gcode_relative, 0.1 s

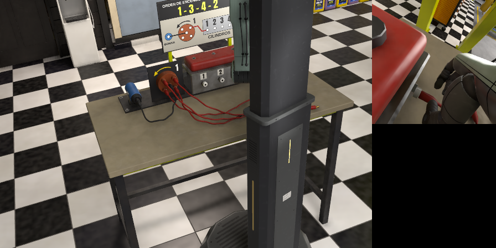R 406 -389 77, 19 9 -98, -27 -95 -14, 16, tips 22 32 129, 23 81 130, 8 53 89, -14 48 79. Base. Camera -1036 964 1074, 71 -43 -55, -57 -82 -9

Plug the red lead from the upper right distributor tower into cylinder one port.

G91 G1 X-12.5 Y1.8 Z6.7 A0.2 B0.1 C-2.4 S15.3
